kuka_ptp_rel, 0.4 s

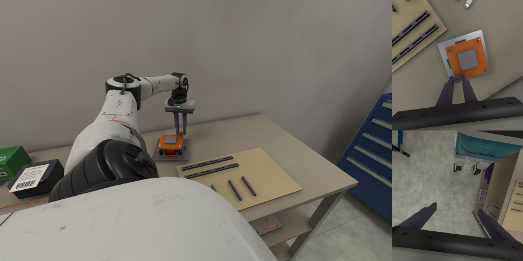R joints 125 30 -89 100 -56 102 -106, 371 -104 1206, 0 0 -100, 0 100 0, 128. L joints 37 91 -49 49 -82 82 -162, 270 767 933, -1 0 -100, -87 49 0, 23. Torso joints 404. Base. Head 70 33. Camera 100 84 1393, 29 79 -54, 94 -34 0

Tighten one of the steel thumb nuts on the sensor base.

R: PTP_REL {A1 0.03, A2 -0.11, A3 0.00, A4 -0.04, A5 0.02, A6 0.00, A7 0.06}
L: PTP_REL {A1 -0.17, A2 -0.21, A3 0.10, A4 -0.39, A5 0.03, A6 -0.08, A7 4.99}
L: GRIP(38.4)
